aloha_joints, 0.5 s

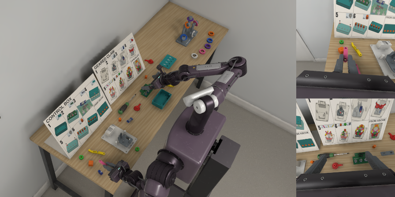R joints 52 104 -77 130 -23 -25 -75, 460 -390 211, 71 -3 -71, -4 -100 0, 110. L joints -21 50 -54 128 52 -27 -161, 375 164 98, 87 -8 -49, -9 -100 0, 12. Torso joints 792. Base. Camera -18 772 1674, 23 -57 -79, -85 -52 13
[-0.372, 0.878, -0.941, 2.229, 0.910, -0.468, -2.803, 0.11, 0.914, 1.816, -1.338, 2.271, -0.394, -0.440, -1.314, 1.00, 0.792, 0.000, 0.000, 0.000]

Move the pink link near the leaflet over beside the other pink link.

[-0.373, 0.885, -0.938, 2.229, 0.907, -0.466, -2.793, 0.01, 0.915, 1.813, -1.335, 2.276, -0.400, -0.447, -1.310, 1.00, 0.792, 0.008, -0.106, 0.053]
